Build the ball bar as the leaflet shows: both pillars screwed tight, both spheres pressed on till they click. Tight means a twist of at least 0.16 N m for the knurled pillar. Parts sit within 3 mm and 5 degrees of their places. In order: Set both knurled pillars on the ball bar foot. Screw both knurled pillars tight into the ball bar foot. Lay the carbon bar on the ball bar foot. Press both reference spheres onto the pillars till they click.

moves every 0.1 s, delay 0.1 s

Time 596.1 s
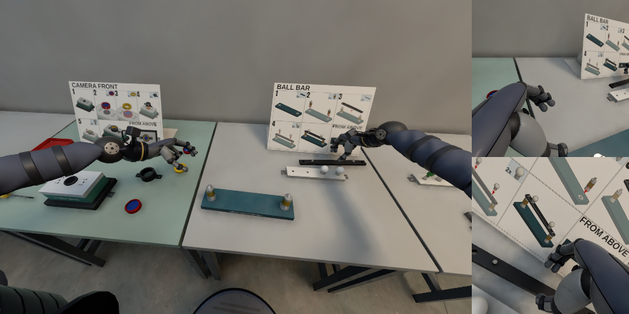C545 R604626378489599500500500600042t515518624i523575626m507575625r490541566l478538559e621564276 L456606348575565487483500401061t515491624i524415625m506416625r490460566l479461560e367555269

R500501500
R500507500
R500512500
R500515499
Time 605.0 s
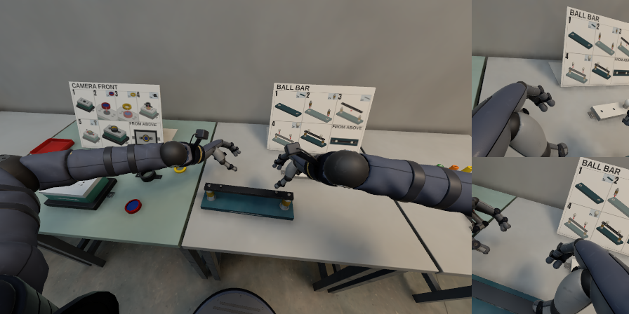C545 R533604332457590508515499599061t515508624i524585626m506584625r490540562l479539558e622560274 L498609352576564494493500400061t515491624i524415625m506416625r490460566l479461560e384567296

R551505513501500506500r500500502e522496455 L548504503501496500500e541519526
R553505513501501506500r500500502e517496460 L550503503501496499500e544519523
R553505512501501507500t500501500r500500502 L550503502500496499500e547516521
R553505513501500507500 L550503503500496500500
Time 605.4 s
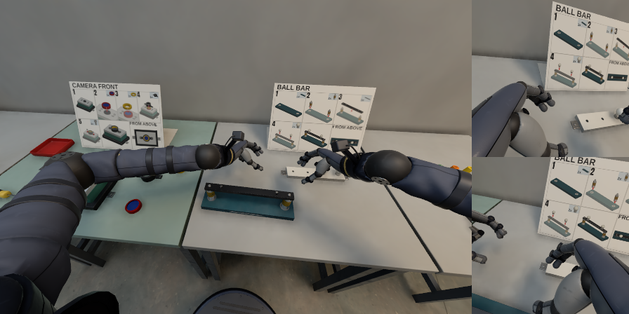C545 R556607338449586509516499599061t515508624i524585626m507585625r490540565l479539560e633559254 L521610354577564499499500400061t515491624i524415625m506416625r490460566l479461560e403576308

R552505513501500506500 L549504503500496500500
R551505513501501506500 L549504503500496499500e550512511
R551506513501501506500 L549504503501497499500e550509508
R552506513502500506500 L549505503501497500500e551509505
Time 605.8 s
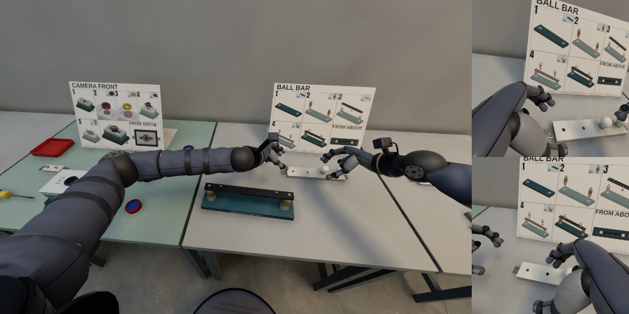C545 R578609345441580510516500599061t515509624i524585626m507585625r490540566l479539560e636558244 L542612356577563503504500400061t515491624i524415625m506416625r490460566l479461560e424582315

R552505513502500506500 L548509503500497500500e551509501
R551505513501500506500 L547511503500497500500e551509497
R546512515501500507500 L545513503500497500500e549507494
R539520517502500508500 L542514503500497499500e546505492
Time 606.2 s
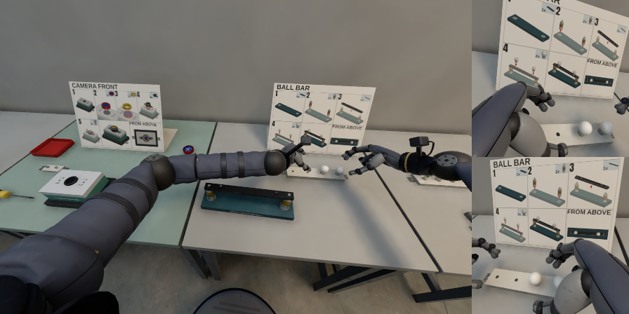C545 R601611351433574512517500599061t515509624i524585626m507585625r490540566l479539560e636561243 L564616358577563506508500400061t515491624i524415625m506416625r490460566l479461560e446585316

R527522515502501507500 L532512502e536499494
R516520512501501506500 L521509502e524498495
R506511507 L510504501e513499497
R501503502 L502501500
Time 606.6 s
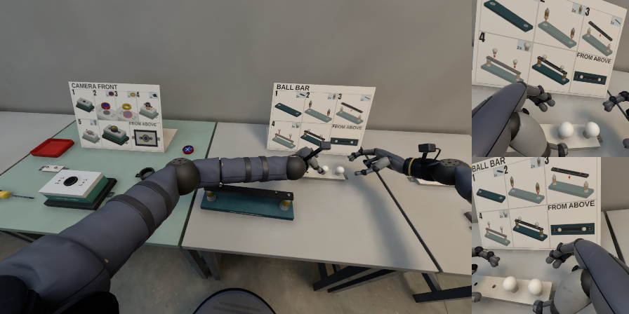C545 R611620357426566513517500599061t515509624i524585626m507585625r490540566l479539560e632569250 L576621359577563508510500401061t515491624i524415625m506416625r490460566l479461560e462585314

hold
hold
R494505501t500502500i500498500m500497500 L505504501t500498500i499502500m501502500
R489510502t500505500i500496500m500495500 L511509501t500495500i499505500m501505500
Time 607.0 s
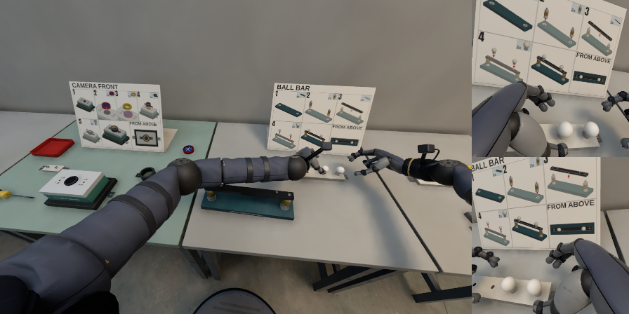C545 R611620358426566513517500598061t515509624i524585626m507585625r490540566l479539560e632570251 L577621359578563508510500401061t515491624i524415625m506416625r490460566l479461560e464585314

R487512502m500495500 L513511501i500505500
R487511502t500504500i500496500m500495500 L513510501t500495500i500505500m500505500
R488510502t500504500i500495500m500495500 L511509501t500496500i500505500m500505500
R490508502t500504500i500495500m500495500 L509508500t500496500i500505500m500505500
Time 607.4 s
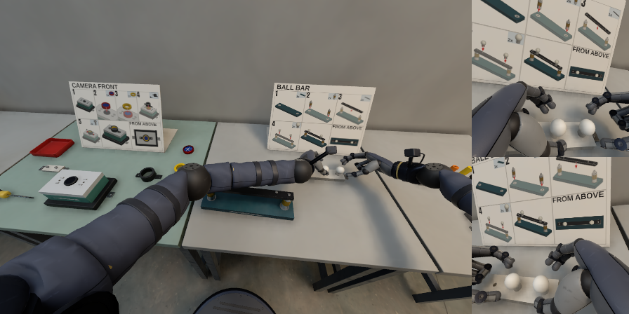C545 R605626358426566513517500599050t515514625i524580626m507578625r490540566l479539560e632572252 L583625360578563508510500401050t515486624i524421625m507422625r490460566l479461560e470587311

R492506502t500504500i500495500m500495500 L507506500t500496500i500505500m500505500
R495504501t500504500i500494500m500495500e498507500 L504503500t500496500i500505500m500505500
Rt500504500i500494500m500495500e499505499 L502501500t500496500i500505500m500505500
Rt500504500i500494500m500495500 Lt500496500i500505500m500504500
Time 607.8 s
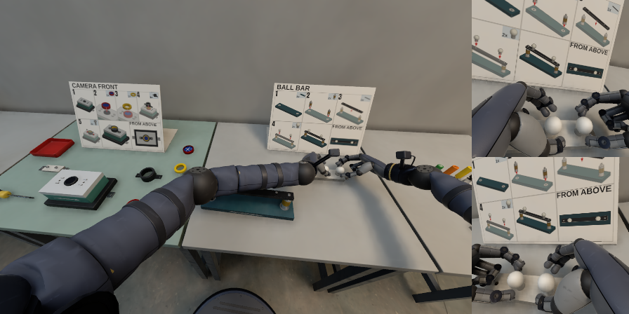C545 R602628359426566513517500598039t515519625i524573626m507572625r490540566l479539560e631574253 L585628360578563508510500401038t515481624i524428625m507428625r490460566l479461560e474588309

Rt500504500i500494500m500495500 Lt500496500i500505500m500504500
Rt500505500i500493500m500495500 Lt500495500i500505500m500504500
Rt500505500i500493500m500495500 Lt500495500i500505500m500504500
Rt500505500i500493500m500495500 Lt500495500i500506500m500504500
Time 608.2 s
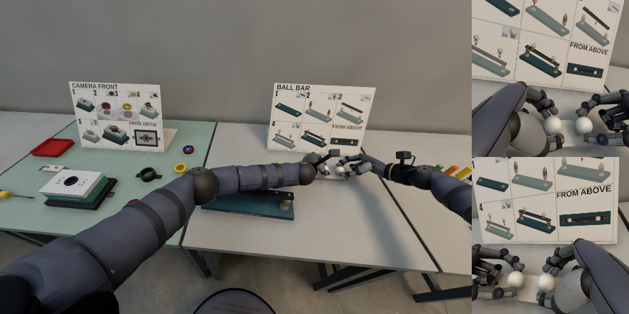C545 R603628359426566513517500598027t515524625i524565626m507566625r490540566l479539560e631574253 L585628360578563508510500401028t515476625i524434626m507433625r490460566l479461560e474588308

Rt499500500i500493500m500499500 Lt500495500i500506500m500502500
Rt500506499i499496499m500498499 Lt499500500i500506500m500499500
Rt501515496i499494497m499494497r500500498l500500498 Lt500494498i500502499m500503499l500500499
Rt502522494i498492496m499492496r500500497l501500497 Lt501485496i499505498m499507498r500500497l500500498
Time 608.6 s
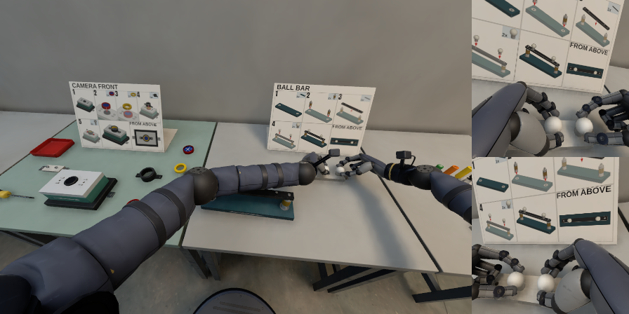C545 R603628359426566513517500598023t515524625i524561626m507564625r490540566l479539560e631574253 L585628360578563508510500401024t515475625i524439626m507434625r490460566l479461560e474588309

R499499500t502517495i499493497m500494497 L500499500t501485496m499506498l500500497
R499494500t502517496i498492498m500492498r500500497l501501497 L498492500t501485497i499507498m499506498r500500497
R499487499i499491498r500500497 L495483499t501485496i499507497m500507497r500500497l501499498
R494480497m499491497l500500498 L487475496t502484496i498508497m500508497r500500497l501499498e483488513
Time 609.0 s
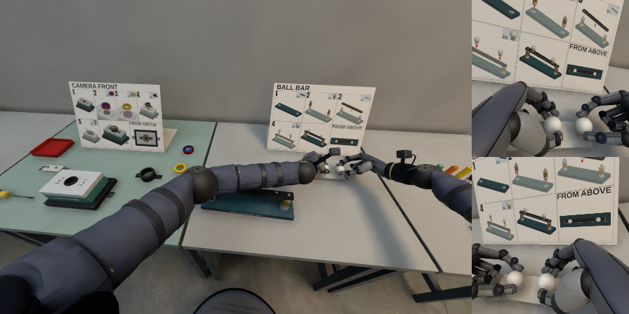C545 R602626359426566513517500598021t515526624i524562626m506564625r490540562l479540556e631574253 L585626360578563508510500401021t515473624i524438626m506435625r490460563l479460557e474588309

R489476494t502518495r500500497l500500498 L478470493t502482495i498509497m500509497r500500497l501499498
R482473491t502520494i498490496m500490496l500500498 L467470490t502480494m500510496r500500497l500500498
R476471488t502522493i497489496r500501497l500501498 L459473488500502500500t502478493i499511497m500511496l500500498
R470475486t502523493m500489496l500501498 L454480487500503500500r500499497l500500498e449493512
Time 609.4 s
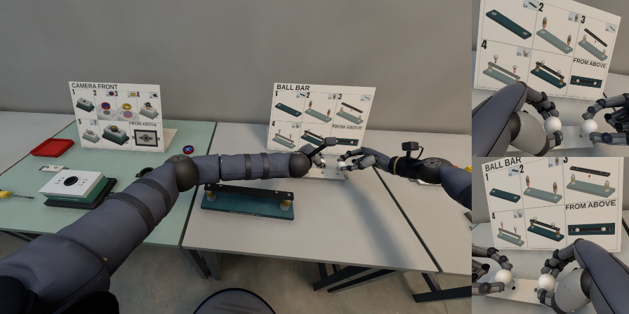C545 R597616356426566513518500598021t515526624i524561626m506563625r491540559l479540553e633568249 L574613356578563508510500401021t515472624i524439625m506435625r490460560l479459554e462583315

R466482484500499500500r499501498 L451488486500504500500l500499498e447493508
R464488482500498501500t503523493r499501499l500501498 L450492485500504500500l500499498e445495503
R463490482 L449493485499504500500e445495499
R463491482500499500500 L450493485499505500500r500499499e446494495
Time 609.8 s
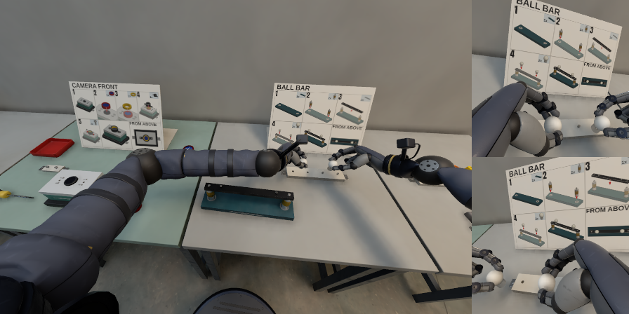C545 R582609348426566512516500599021t515526624i523561626m507563626r490542557l478542551e636563243 L553608350578563504505500400020t515472624i525439625m507435625r490459557l478458552e439581318

R462491482500498500500r500502499 L450492485500505500500e447491492
R462491482 L449492485500504500500e446490488
R463491482 L450493485499504500500t503478493r499498499e446489484
R463491482500499500500 L450492485500505500500e447487479
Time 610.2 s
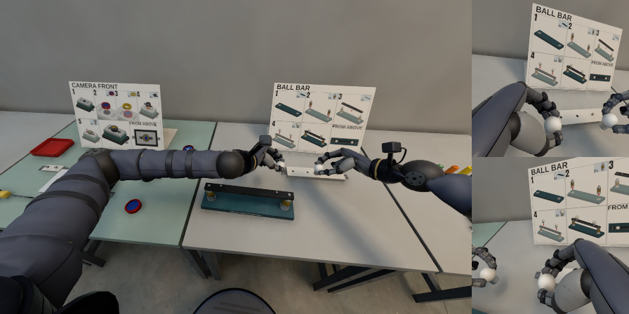C545 R566605340426566511514499599021t515526624i523561626m507563626r490543556l478542551e636559242 L531605343578563500500500400020t515472624i525439625m507435625r490458556l478458551e416578314

R462492481 L450492485500505500500e447485475
R462492481500498500500 L450492485500504500500e448482471
R463492482 L450493485499504500500
R464495483 L452496486499504500500
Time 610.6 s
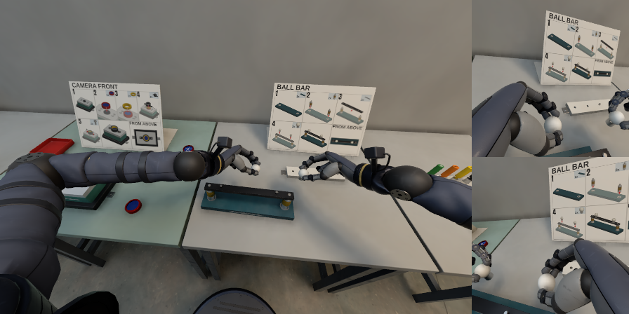C545 R549601332426566510512499599021t515526624i523561626m507563626r490543556l478542551e636559243 L509601336578563495494500400020t515472624i525439625m507435625r490457556l478458551e393571303

R467499484 L456500487500503500500
R471504487500499501500 L462504489500502500500
R476507489e495507514 L467507490500502500500
R481507491e495508512 L473508492
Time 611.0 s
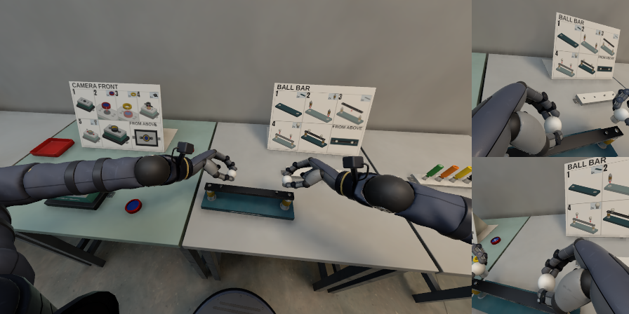C545 R536602325425566509512499599021t515526624i523561626m507563626r490543556l478542551e635563249 L491602330578563492490500401020t515472624i525439625m507435625r490457556l478458551e377566286

R486506493e497508508 L480506494
R493504496 L489504496
hold
hold
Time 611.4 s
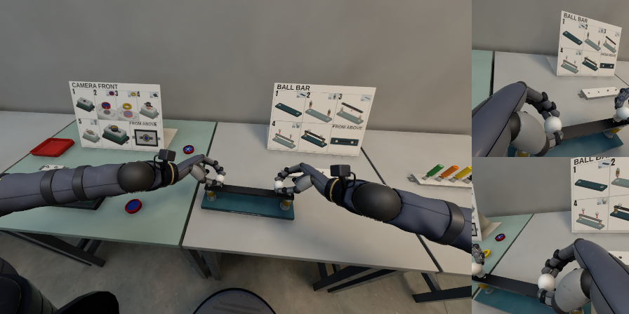C545 R531604322425566509512499599021t515526624i523561626m507563626r490543556l478542551e633566252 L484604327578563492489500401020t515472624i525439625m507435625r490457556l478458551e371563276

hold
R501502500 L501502501499501500500
R501505501499500500500 L501504501
R501506501 L501505501
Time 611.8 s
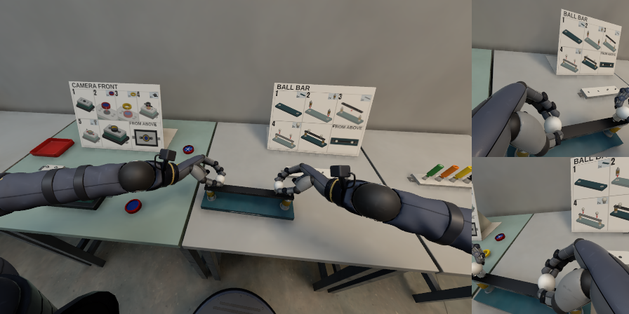C545 R531604322425566509511500599021t515526624i523561626m507563626r490543556l478542551e633566252 L484605328577563490488499401020t515472624i525439625m507435625r490457556l478458551e371563277

R500505500 L500505501
R500505500 L500505500
R500505500 L500505499
R500504500 L500504500
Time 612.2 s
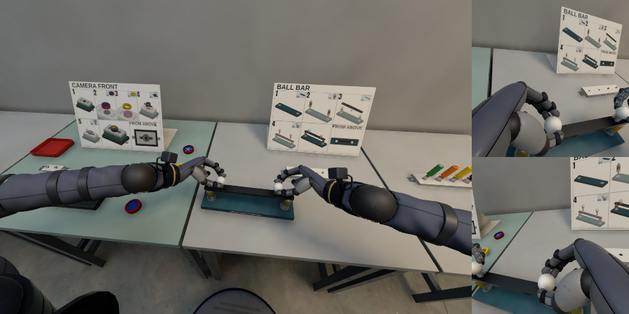C545 R531607323425566508511500599021t515526624i523561626m507563626r490543556l478542551e633567252 L484607328577562490488499401020t516472624i525439626m507436625r490457556l478458551e371564277

R500503500 L500503501
R500502500
hold
hold
